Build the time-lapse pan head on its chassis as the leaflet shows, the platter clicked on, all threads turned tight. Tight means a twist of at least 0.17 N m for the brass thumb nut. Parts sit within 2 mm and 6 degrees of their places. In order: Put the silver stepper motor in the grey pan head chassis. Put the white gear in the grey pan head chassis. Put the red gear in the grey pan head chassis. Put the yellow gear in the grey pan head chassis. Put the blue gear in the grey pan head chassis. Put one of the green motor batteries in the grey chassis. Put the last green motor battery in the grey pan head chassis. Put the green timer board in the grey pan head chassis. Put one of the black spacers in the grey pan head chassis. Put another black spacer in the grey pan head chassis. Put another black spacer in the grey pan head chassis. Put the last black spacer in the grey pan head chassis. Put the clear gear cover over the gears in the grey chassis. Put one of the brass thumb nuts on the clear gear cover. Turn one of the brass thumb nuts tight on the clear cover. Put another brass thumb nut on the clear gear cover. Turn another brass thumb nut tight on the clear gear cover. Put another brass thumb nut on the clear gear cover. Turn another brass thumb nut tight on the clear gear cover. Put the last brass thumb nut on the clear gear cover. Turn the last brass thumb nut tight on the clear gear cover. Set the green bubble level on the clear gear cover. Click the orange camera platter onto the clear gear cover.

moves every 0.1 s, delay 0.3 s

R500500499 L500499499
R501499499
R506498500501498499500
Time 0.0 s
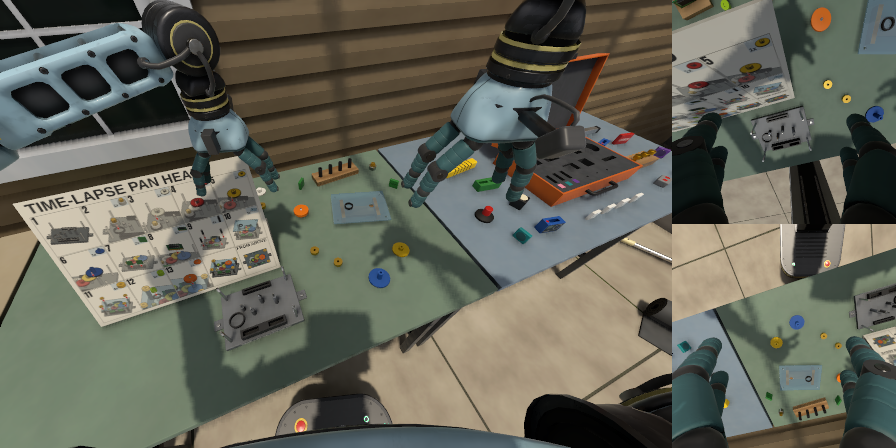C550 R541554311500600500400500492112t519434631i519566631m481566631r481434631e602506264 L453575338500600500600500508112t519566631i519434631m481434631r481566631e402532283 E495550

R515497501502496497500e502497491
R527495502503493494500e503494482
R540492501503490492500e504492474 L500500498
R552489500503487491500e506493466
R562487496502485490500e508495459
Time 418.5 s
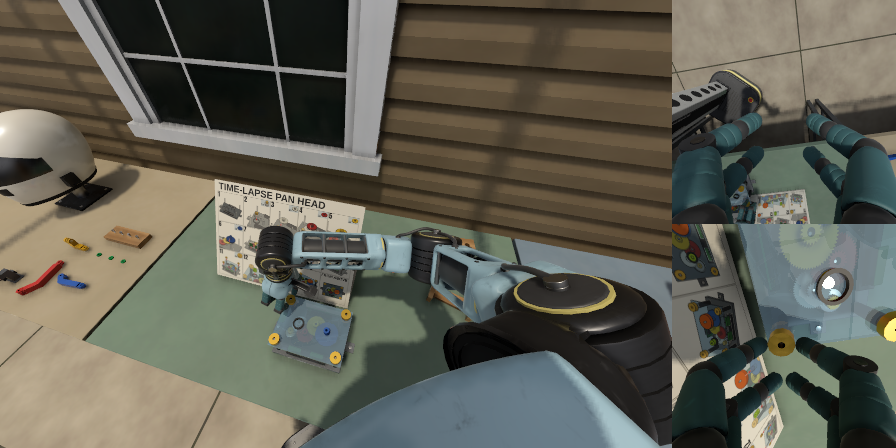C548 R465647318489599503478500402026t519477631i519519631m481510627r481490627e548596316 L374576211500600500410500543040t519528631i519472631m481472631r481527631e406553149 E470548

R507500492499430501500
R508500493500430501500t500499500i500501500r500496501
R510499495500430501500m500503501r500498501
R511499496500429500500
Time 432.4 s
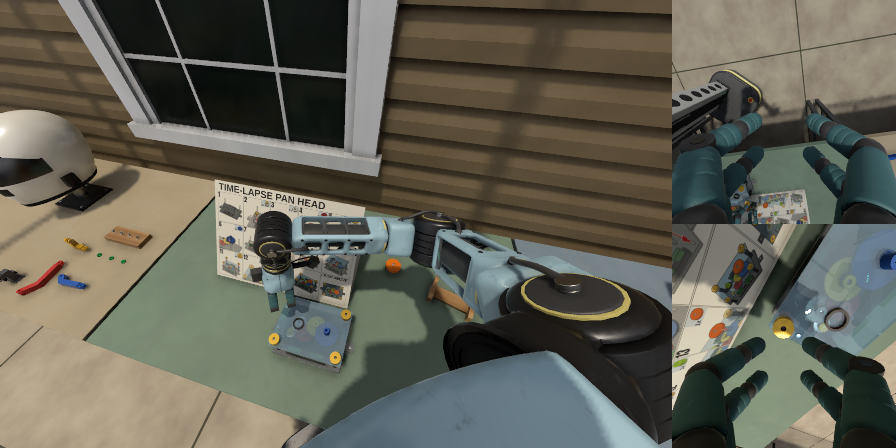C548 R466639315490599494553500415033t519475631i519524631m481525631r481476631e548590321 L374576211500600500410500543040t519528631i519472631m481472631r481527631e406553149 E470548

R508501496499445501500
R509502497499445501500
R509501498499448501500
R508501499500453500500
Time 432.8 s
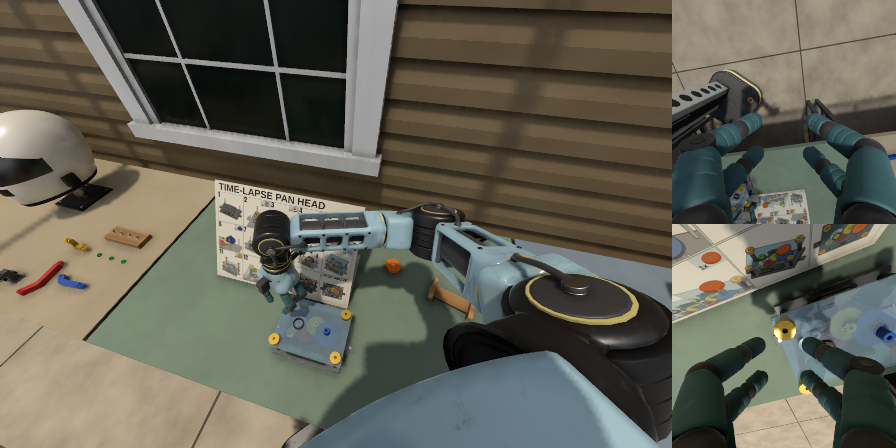C548 R468640313496599489593500464033t519475631i519524631m481525631r481476631e547587323 L374576211500600500410500543040t519528631i519472631m481472631r481527631e406553149 E470548

R507501500500463500500
R505501500500473500500
R504500500500485500500
R502500500500493500500
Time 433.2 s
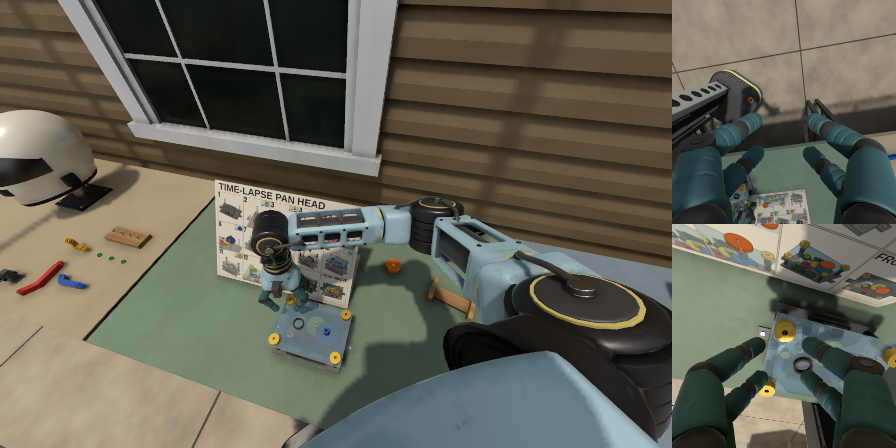C548 R470640313501599488599500511033t519475631i519524631m481525631r481476631e546584324 L374576211500600500410500543040t519528631i519472631m481472631r481527631e406553149 E470548

hold
hold
hold
R502501499
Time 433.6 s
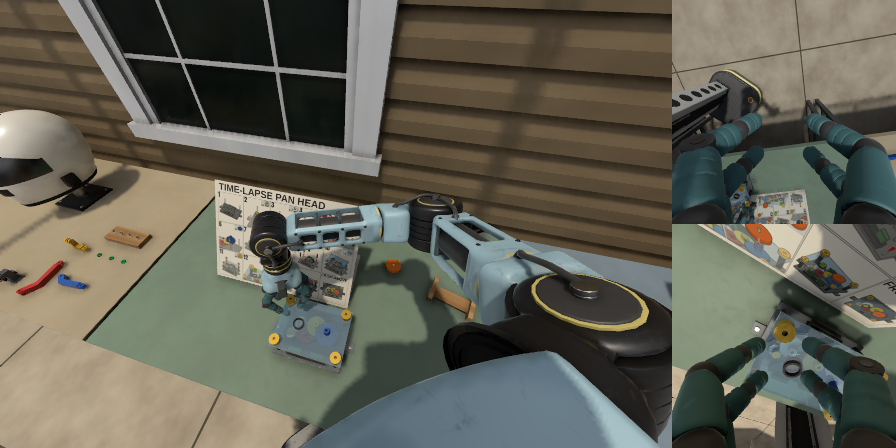C548 R471640313503599488597500524033t519475631i519524631m481525631r481476631e545583324 L374576211500600500410500543040t519528631i519472631m481472631r481527631e406553149 E470548

R502504499
R502508499
R501511499
R501513499
R501514500
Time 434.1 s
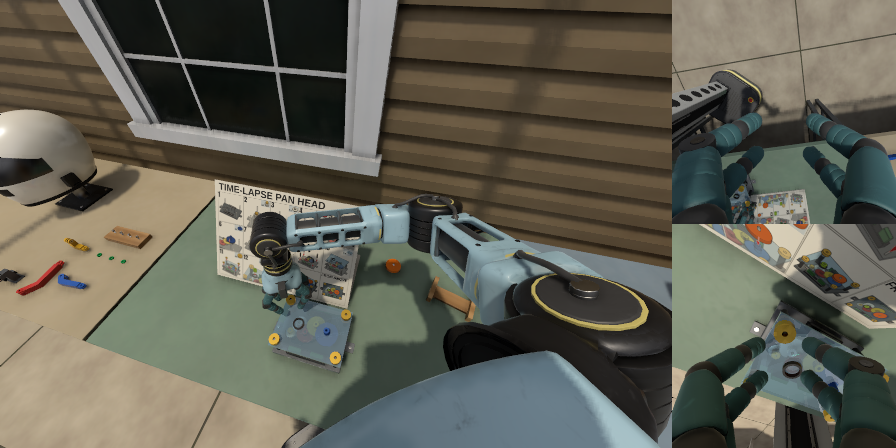C548 R471642313503599488597500524033t519475631i519524631m481525631r481476631e546584324 L374576211500600500410500543040t519528631i519472631m481472631r481527631e406553149 E470548

R501512500
R501509500
R501505499
hold
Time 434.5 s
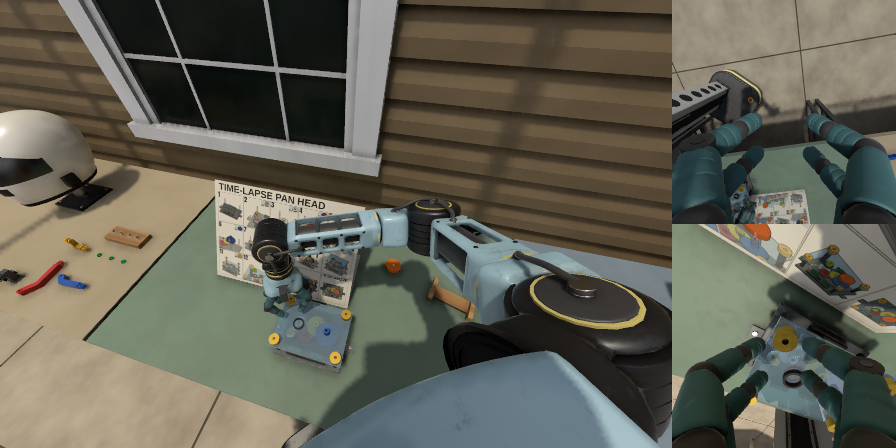C548 R471647313503599488597500524033t519475631i519524631m481525631r481476631e545585323 L374576211500600500410500543040t519528631i519472631m481472631r481527631e406553149 E470548

hold
Rt500505500i500495500m500494500r500506500
Rm500490500r500510500
Rt500505500i500495500m500495500r500505500
Rt500505500i500495500m500495500r500505500
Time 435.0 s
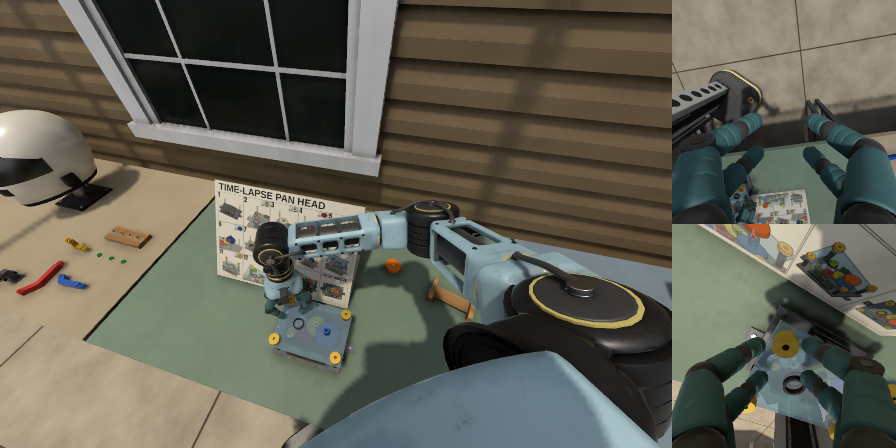C548 R471647313503599488597500524033t519475631i519524631m481524631r481476631e545586323 L374576211500600500410500543040t519528631i519472631m481472631r481527631e406553149 E470548

Rt500505500i500499500m500497500r500503500
Rt500502499i500495499m500496499r500504499
Rt500506497i500487495m500489496r500511496
Rt500511495i500478491m500481492r500518492
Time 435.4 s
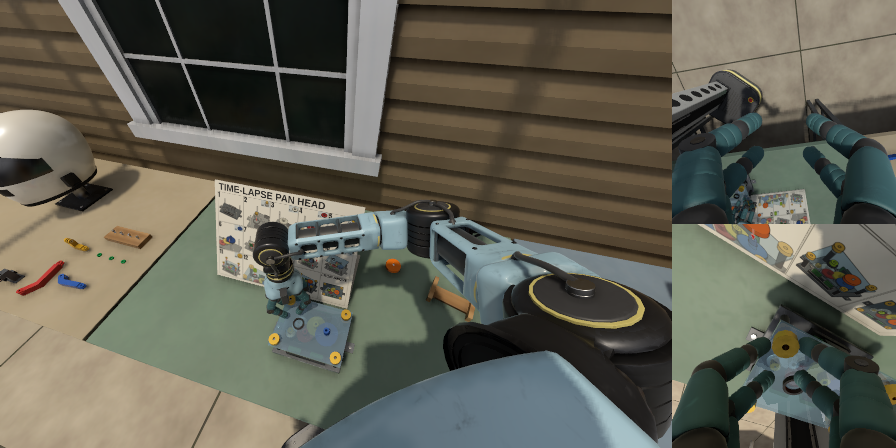C548 R471647313503599488597500524021t519483631i519520632m481516631r481484631e545586323 L374576211500600500410500543040t519528631i519472631m481472631r481527631e406553149 E470548

Rt500514494i500475489m500480490r500520490
Rt500515494i500474489m500484492r500515492
hold
Rm500487493
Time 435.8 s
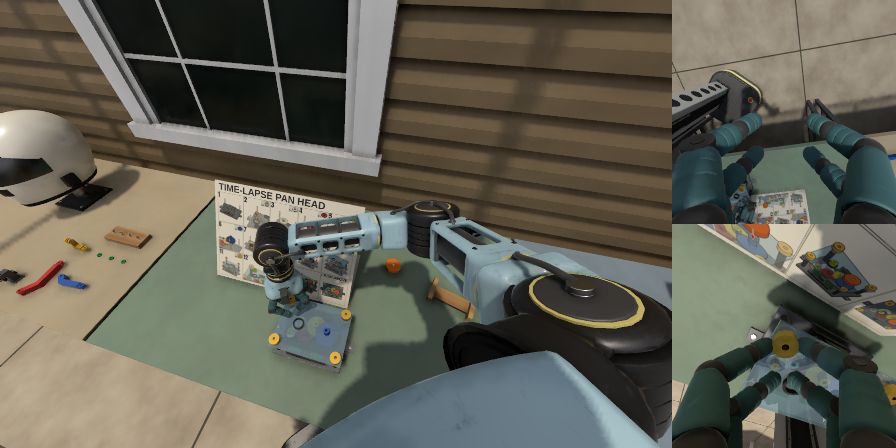C548 R471648313503599488597500524018t519484630i519518631m481506627r481494627e545586323 L374576211500600500410500543040t519528631i519472631m481472631r481527631e406553148 E470548

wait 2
R499499499500513501500t500516494i500473487m500485492r500515492
R497499499500527500500i500472486m500484491r500516491
R494499500500546500500
R492499501501559500500t500516493
R492499502501569500500e506515491
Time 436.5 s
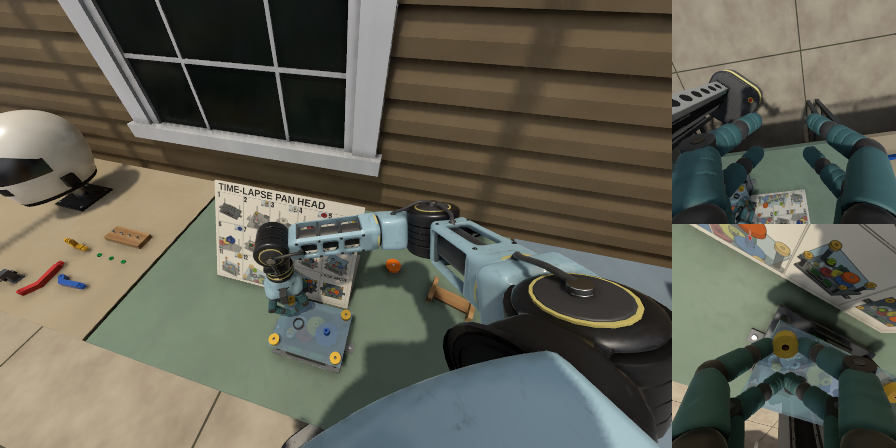C548 R470648313502599488599500513018t518484630i519518631m481505627r481495627e545586322 L374576211500600500410500543040t519528631i519472631m481472631r481527631e406553148 E470548

R492499505501571500500
R495500508500563500500
R497500509500551500500
R501500508501533500500t502516493i499477489
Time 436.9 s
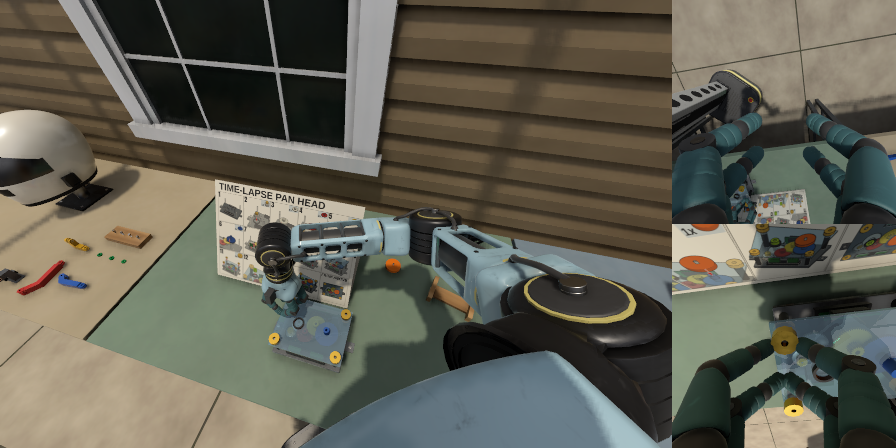C548 R466647314492599490578500437015t517485630i519516630m481505627r481495627e548591321 L374577211500600501410500543040t519528631i519472631m481472631r481527631e406553149 E470548

Rt502514494i499478490m500485492r500515492
hold
hold
Rt502513495i499479490m500487493r500513493
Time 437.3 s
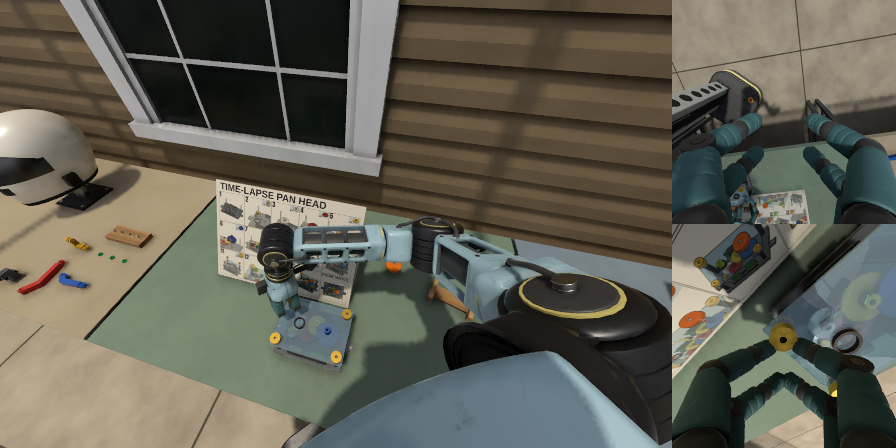C548 R465647315489599493551500414013t517486630i519515630m481505627r481495627e549593319 L374577211500600500410500543040t519528631i519472631m481472631r481527631e406553149 E470548

Ri498479490
R506500503500496499500t501506498i499489496m500493497r500507497
R507500502500487499500t500500499i500499500m500499500r500501500
R507500501500479500500t500498500i500502500m500502500r500498500
R507500500501474500500t500496500i500504500m500504500r500496500
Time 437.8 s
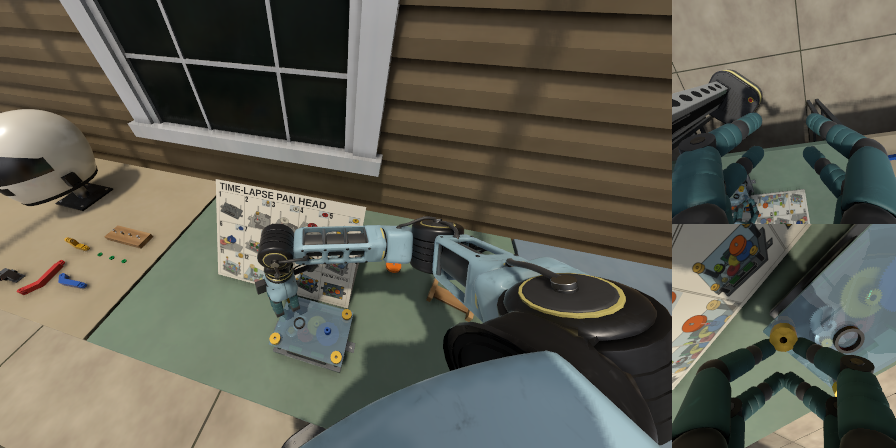C548 R465647315489599493550500414014t517486630i519515630m481506627r481494627e549593319 L374577211500600500410500543040t519528631i519472631m481472631r481527631e406553149 E470548

R506500499501477500500t501502500i500494498m500501501r500499501
Rt501510497i500481494m500490497r500510497
R502500499500493500500t501517494i500472488m500480491r500519491
R501500499t501514495i500476490m500484493r500515493
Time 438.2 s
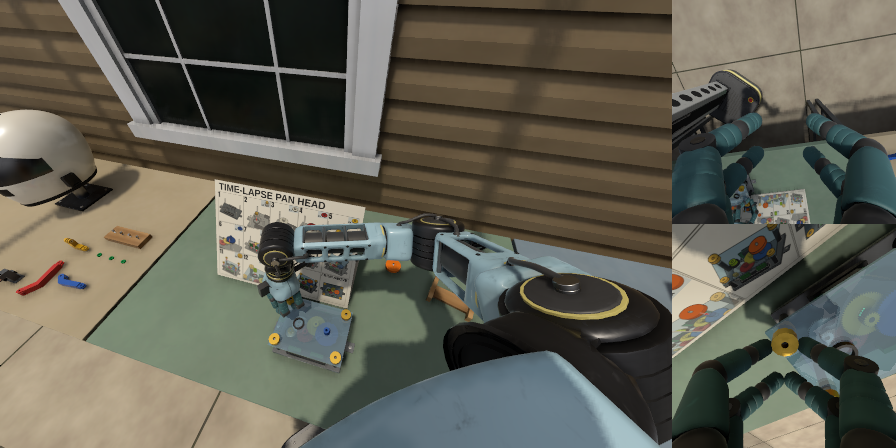C548 R466647314491599491570500429022t517482630i519520631m481509628r481491628e548592319 L374576211500600500410500543040t519528631i519472631m481472631r481527631e405553149 E470548

Rt501508498i500485495m500494498r500506498
Ri500486495m500495498r500505498
R500500500500507500500t500507498
R499500502500519500500t500507498i500487496m500496498r500504498
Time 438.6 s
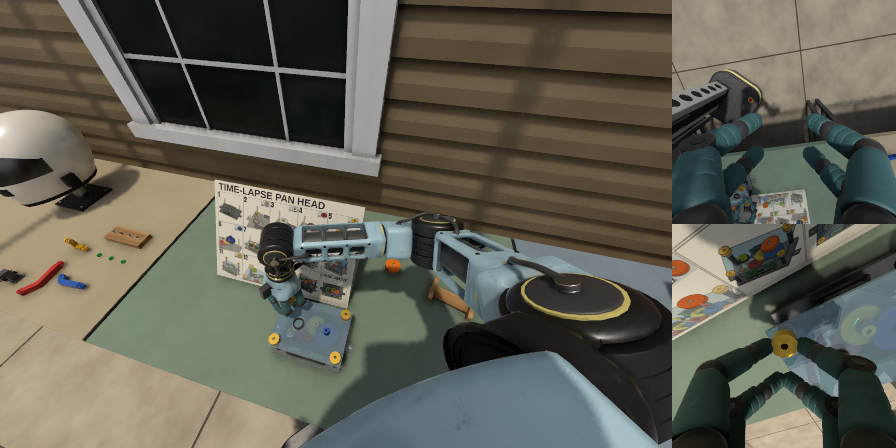C548 R467647314492599491575500433019t518483631i519518631m481506629r481494628e548591320 L374576211500600500410500543040t519528631i519472631m481472631r481527631e405553149 E470548

R498500504500535500500t500506498i501488496m500497498r500503499
R497500506500551500500t500507498i501487496m500495498r500505498
R498500508500563500500t500508497i501485495m500494497r500506497
R501500510500569500500t501509496i501485494m500492496r500508496
